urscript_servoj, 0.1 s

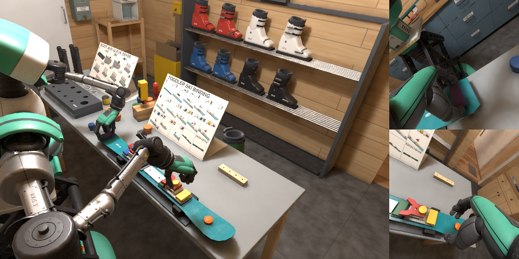R joints 83 92 -77 134 62 -62 50, 432 -297 177, 1 1 -100, 100 1 1, 41, tips 15 19 124, 24 74 126, 6 75 125, -10 41 66, -21 39 59. L joints 73 65 -83 107 107 -101 -121, 330 265 60, -1 3 -100, 97 26 0, 51, tips 14 -13 124, 23 -78 125, 6 -79 125, -10 -43 56, -22 -42 51. Torso joints 256. Base. Camera 121 -866 817, 45 71 -55, 86 -50 5
servoj([1.4421, 1.6023, -1.3506, 2.3423, 1.0830, -1.0763, 0.8655]) # right
rq_move(147) # right
set_thumb([0.015, 0.019, 0.124]) # right
set_index([0.024, 0.074, 0.126]) # right
set_middle([0.006, 0.075, 0.125]) # right
set_ring([-0.010, 0.041, 0.066]) # right
set_little([-0.021, 0.039, 0.059]) # right
servoj([1.2783, 1.1264, -1.4461, 1.8755, 1.8650, -1.7633, -2.1036]) # left
rq_move(120) # left
set_thumb([0.014, -0.013, 0.124]) # left
set_index([0.023, -0.078, 0.125]) # left
set_middle([0.006, -0.079, 0.125]) # left
set_ring([-0.010, -0.043, 0.056]) # left
set_little([-0.022, -0.042, 0.051]) # left
set_torso([0.256])
set_base([0.000, 0.000, 0.0000])

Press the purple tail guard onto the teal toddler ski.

set_middle([0.006, 0.074, 0.125]) # right
set_ring([-0.010, 0.040, 0.065]) # right
servoj([1.2713, 1.1233, -1.4491, 1.8700, 1.8578, -1.7553, -2.1089]) # left
rq_move(160) # left
set_thumb([0.016, -0.035, 0.121]) # left
set_index([0.022, -0.067, 0.123]) # left
set_middle([0.006, -0.067, 0.122]) # left
set_little([-0.021, -0.042, 0.051]) # left
set_base([0.000, 0.000, -0.0003])
